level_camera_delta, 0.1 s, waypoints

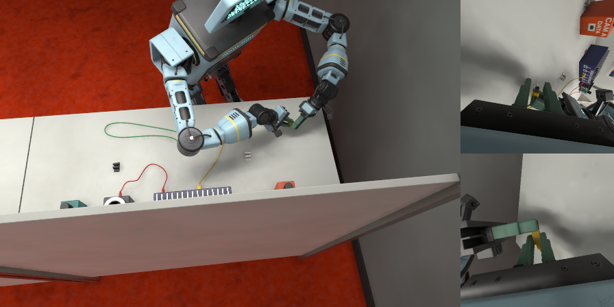R 300 1279 706, 73 66 18, -52 71 -47, 14. L 326 1280 690, -54 71 -46, -53 -71 -47, 26. Base. Camera 1341, 2 92 40, 100 -3 0

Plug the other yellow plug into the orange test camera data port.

R500500499501501501486 L508491506 B500500500
